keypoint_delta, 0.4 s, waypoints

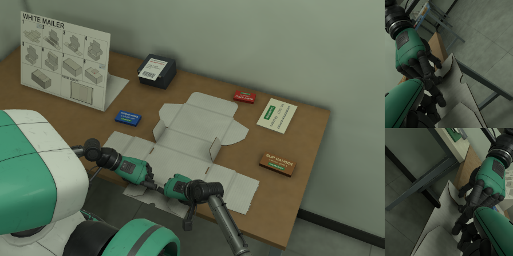R -112 1088 631, -1 96 27, -90 -13 41, 28, tips 16 17 107, 16 76 108, 6 44 74, -10 40 66, -21 39 60. L -219 1087 682, 23 96 16, -90 14 40, 27, tips 16 -18 106, 16 -76 108, 6 -43 74, -10 -40 66, -22 -39 60. Base. Camera 1094, -4 76 65, 100 6 0

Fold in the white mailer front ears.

R533444488502501499494499503t501498500i500500500m499500501l500499499 L471444514496500502504499498t500502501i500500499m500500499l500500500 B500500500
